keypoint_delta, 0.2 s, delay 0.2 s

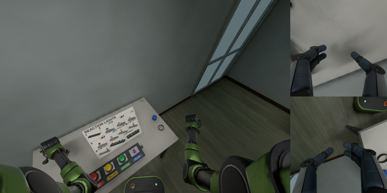R 409 918 402, 0 100 0, -97 0 -24, 25, tips 0 -21 145, 12 20 147, -12 20 146. L -626 893 205, 0 100 0, -100 0 5, 62, tips 0 40 145, 12 -39 147, -12 -39 147. Base. Camera 1025, 0 75 66, 100 0 0

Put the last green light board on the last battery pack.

R501501501500500500500500500t500500500i500500499m500500500 L502499501499500501499500501t500500500i500500500m500500500 B430486609
